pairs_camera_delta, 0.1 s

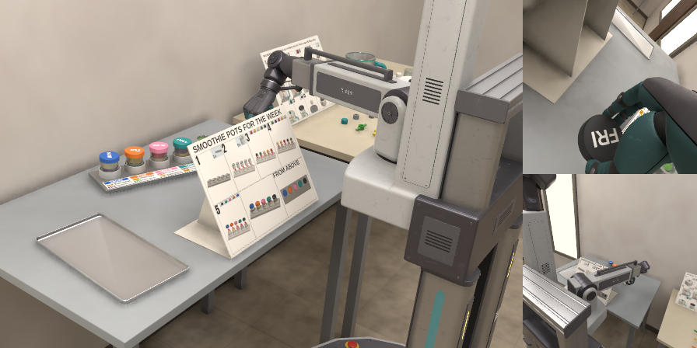R -5 -129 2089, -6 90 44, -60 32 -74, 52, tips 16 13 122, 24 80 123, 7 79 123, -8 29 64, -17 31 57. Base. Camera 914, 6 -90 -44

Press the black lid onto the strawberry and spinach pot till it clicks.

position x=-38 y=-13 z=+5 rotation rx=-0.1 ry=-1.3 rz=-0.3 grip=-15 thumb thumb_x=+2 thumb_y=+22 thumb_z=-5 index index_x=-2 index_y=-13 index_z=-1 middle middle_x=+0 middle_y=-13 middle_z=-3 ring ring_x=+0 ring_y=+0 ring_z=-2 little little_x=+1 little_y=+0 little_z=+1 | base forward=+0 left=+0 turn_left=+0.0
